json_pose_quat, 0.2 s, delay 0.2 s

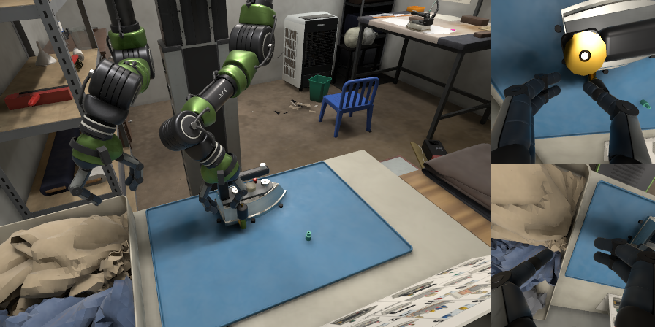R 416 -329 996, 1 0 -100, -37 93 -1, 58, tips 0 -38 136, 12 37 137, -12 37 137. L 430 -94 885, 0 0 -100, 24 97 0, 32, tips 0 23 145, 12 -26 146, -12 -26 146. Base. Camera 975 -219 1419, -76 26 -59, 36 93 -4
{"right": {"position": [0.416, -0.329, 0.996], "rotation": [0.004, -0.189, 0.982, -0.003], "gripper": 0.058, "thumb": [0.000, -0.038, 0.136], "index": [0.012, 0.037, 0.137], "middle": [-0.012, 0.037, 0.137]}, "left": {"position": [0.430, -0.094, 0.885], "rotation": [0.001, 0.123, 0.992, -0.001], "gripper": 0.032, "thumb": [0.000, 0.023, 0.145], "index": [0.012, -0.026, 0.146], "middle": [-0.012, -0.026, 0.146]}, "base": [0.000, 0.000, 0.000]}

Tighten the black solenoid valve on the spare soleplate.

{"right": {"position": [0.416, -0.328, 0.996]}, "left": {"position": [0.429, -0.091, 0.883], "rotation": [-0.001, 0.121, 0.993, 0.000], "gripper": 0.045, "thumb": [0.000, 0.037, 0.147], "middle": [-0.012, -0.027, 0.146]}}
